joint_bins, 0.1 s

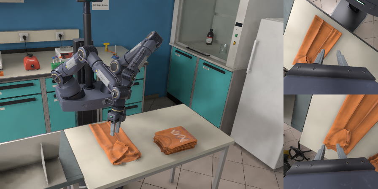R joints -33 64 -26 59 -5 65 -14, 606 -45 154, 7 -14 -99, -57 81 -15, 37. L joints 24 35 47 124 -47 45 87, 354 90 147, -1 -22 -97, -50 84 -19, 40. Torso joints 575. Base. Camera 1613 -455 898, -79 44 -43, 46 89 6

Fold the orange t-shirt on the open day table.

132 125 132 129 127 128 115 96 126 127 126 123 131 131 135 93 128 128 128 128
